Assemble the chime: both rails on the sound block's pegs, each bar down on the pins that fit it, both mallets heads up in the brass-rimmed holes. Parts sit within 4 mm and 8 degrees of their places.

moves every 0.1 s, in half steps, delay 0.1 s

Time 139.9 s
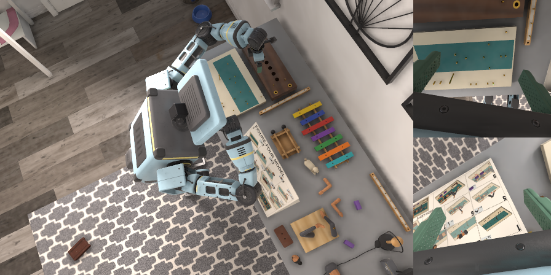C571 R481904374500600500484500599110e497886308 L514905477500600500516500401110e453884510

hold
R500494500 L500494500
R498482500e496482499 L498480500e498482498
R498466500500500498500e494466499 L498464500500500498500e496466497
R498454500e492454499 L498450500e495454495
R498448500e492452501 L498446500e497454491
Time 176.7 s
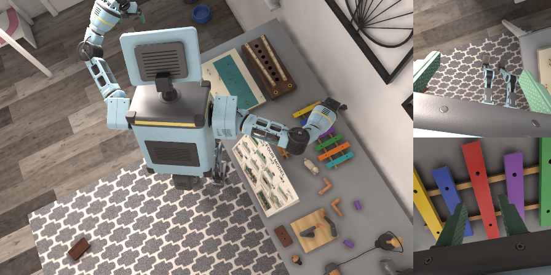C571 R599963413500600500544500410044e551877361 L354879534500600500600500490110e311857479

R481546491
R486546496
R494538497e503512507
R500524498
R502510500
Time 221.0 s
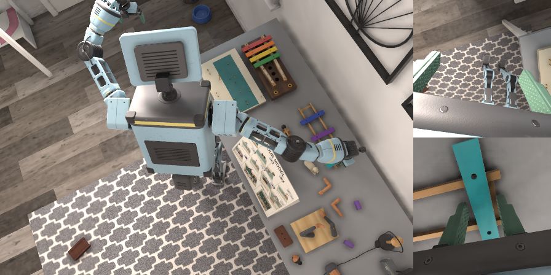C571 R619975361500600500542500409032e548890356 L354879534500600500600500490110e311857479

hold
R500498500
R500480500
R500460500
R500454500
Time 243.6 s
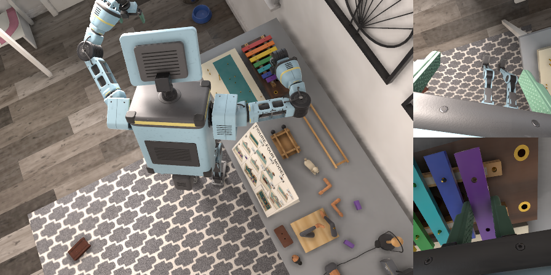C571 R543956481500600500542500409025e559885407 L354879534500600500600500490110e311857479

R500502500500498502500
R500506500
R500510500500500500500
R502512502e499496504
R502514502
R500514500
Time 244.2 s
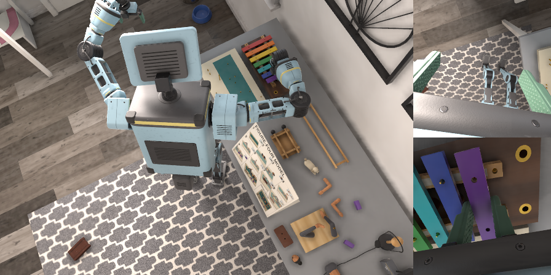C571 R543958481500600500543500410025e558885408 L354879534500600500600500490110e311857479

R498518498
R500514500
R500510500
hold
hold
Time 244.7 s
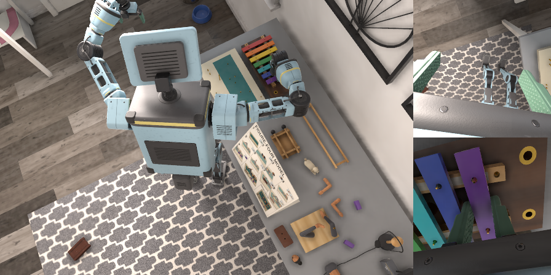C571 R543962481500600500543500410025e558886409 L354879534500600500600500490110e311857479

R500502500500500500515
R500502500500500500507
hold
hold
hold
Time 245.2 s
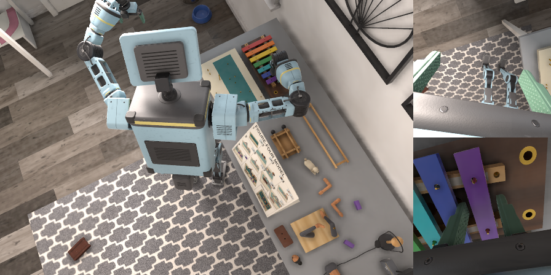C571 R543962481500600500543500410040e558886409 L354879534500600500600500490110e311857479

hold
R500496500
R500478500
R498458498500498500500
R498450486496492501500
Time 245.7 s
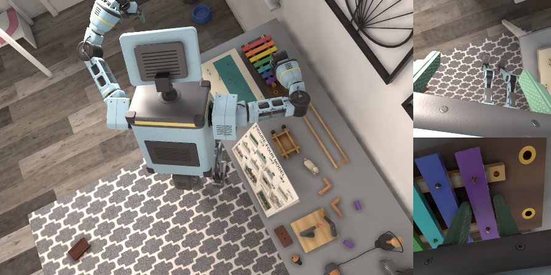C571 R543960482500600500543500410032e558885408 L354879534500600500600500490110e311857479

R501454472491482503500
R503472456487474504500
R504490448485470506500
R503498444485470506500
R503498446485470506500
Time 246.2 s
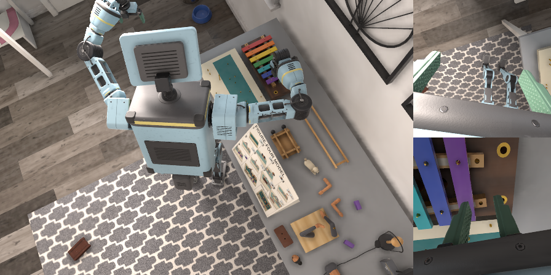C571 R543951473498600491559494419032e559882403 L354879534500600500600500490110e311857479

R503498446485468506500
R503500444485468506500
R505500444485468506500
R505498446485468506504
R505498444485468506500
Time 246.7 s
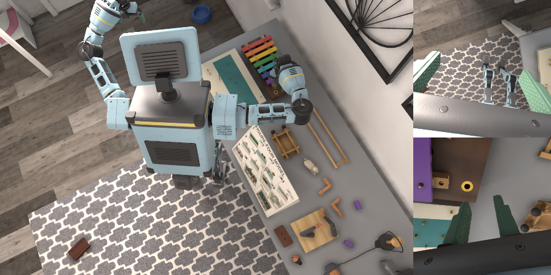C571 R544950457497597477581488442032e560880396 L354879534500600500600500490110e311857479

R505500444485470506500
R507500446485470504500
R507500446485468504500
R505502446485468506500
R505506446485470506500
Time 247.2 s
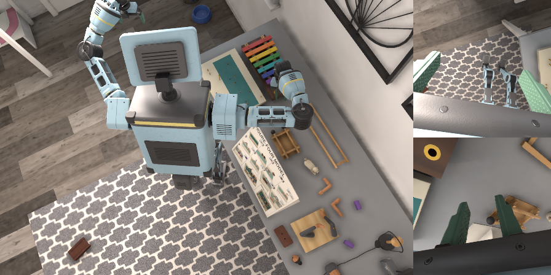C571 R545950442502593463595486471036e559878389 L354879534500600500600500490110e311857479

R505510446485470506500e499500480
R505514446485468506500
R506516448485468504500
R507520446485468504500
R506524448485468506500
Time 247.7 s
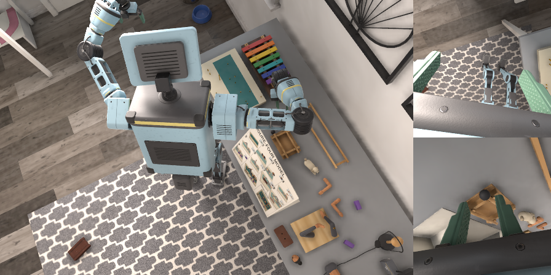C571 R547953427511587452599489502036e559876384 L354879534500600500600500490110e311857479

R504526448485470506500
R507528446485470506500
R506526448487470506500
R505522456489472504500
R506518464489478502500
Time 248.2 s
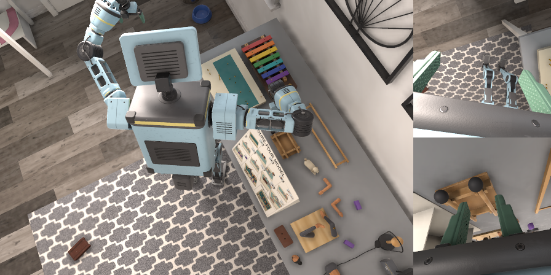C571 R548960413521581445595497532036e558875381 L354879534500600500600500490110e311857479

R505510481494488501500
R501504494
hold
hold
R506510487
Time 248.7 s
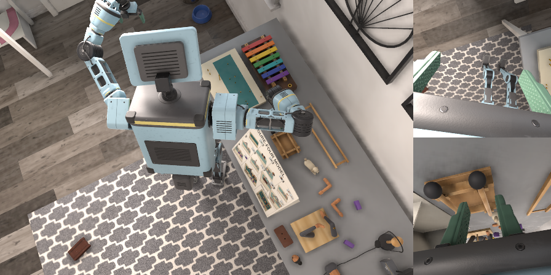C571 R549963408526579444591500542036e558874381 L354879534500600500600500490110e311857479

R513522472
R518530462
R519532458
R518528462e497496483
R515522470
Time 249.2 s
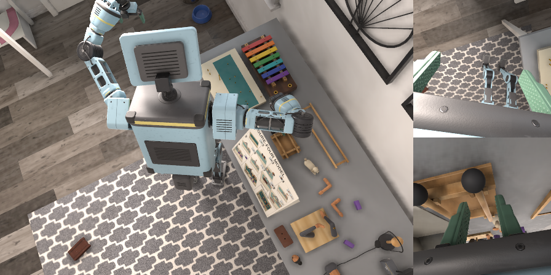C571 R553970399526578444591500542036e557872379 L354879534500600500600500490110e311857479

R512518476
R510514477
R504508486
hold
hold
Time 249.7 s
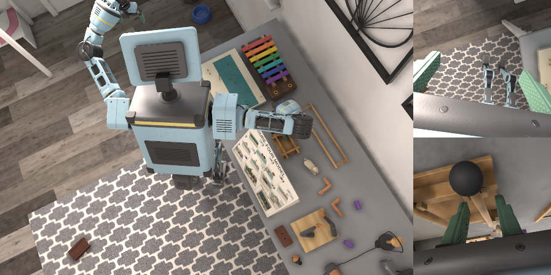C571 R556973394526579444591500542036e557872376 L354879534500600500600500490110e311857479

R500500502500500502464
hold
hold
hold
R500500500
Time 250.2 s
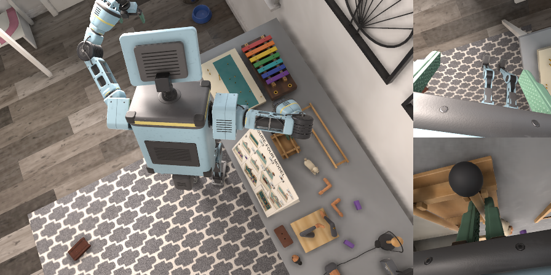C571 R556973394525579444591501542009e557872376 L354879534500600500600500490110e311857479

hold
R500498500
R500486500
R500470500
R498458500
R500454498
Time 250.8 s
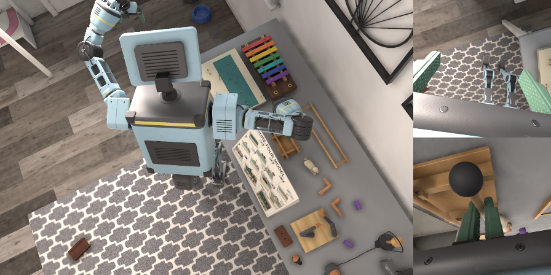C571 R556969394525579444591501542008e556870374 L354879534500600500600500490110e311857479

R500460500
R500470500
R502484500
hold
hold
